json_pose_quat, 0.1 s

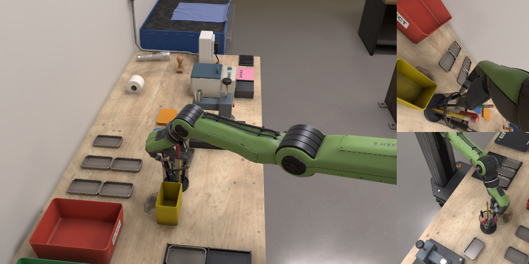R 697 -519 126, -11 -39 -91, 99 -13 -7, 5, tips 15 32 124, 16 58 126, 7 45 66, -10 42 59. Camera 501 381 869, 9 -81 -58, -99 -11 0
{"arm": {"position": [0.697, -0.519, 0.126], "rotation": [0.113, 0.731, 0.649, -0.177], "gripper": 0.005, "thumb": [0.015, 0.032, 0.124], "index": [0.016, 0.058, 0.126], "middle": [0.007, 0.045, 0.066], "ring": [-0.010, 0.042, 0.059]}}

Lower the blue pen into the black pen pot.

{"arm": {"position": [0.696, -0.519, 0.126], "rotation": [0.113, 0.731, 0.650, -0.176], "gripper": 0.011, "thumb": [0.015, 0.028, 0.124], "index": [0.015, 0.064, 0.125], "middle": [0.007, 0.044, 0.071], "ring": [-0.010, 0.041, 0.063]}}
